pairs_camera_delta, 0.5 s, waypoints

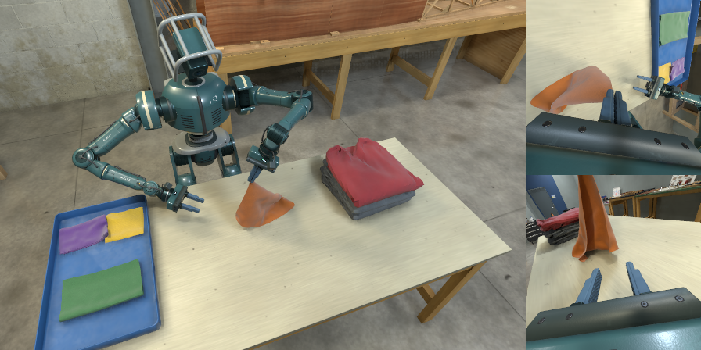R -269 128 1335, 94 33 3, -22 68 -70, 45. L -42 13 1188, -45 73 52, -89 -40 -20, 2. Base. Camera 1938, 0 -71 -70

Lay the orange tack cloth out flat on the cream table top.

R: position x=+111 y=+23 z=+27 rotation rx=-1.6 ry=+19.4 rz=+13.5 | L: position x=+0 y=+0 z=+0 grip=+4 | base forward=+0 left=+0 turn_left=+0.0
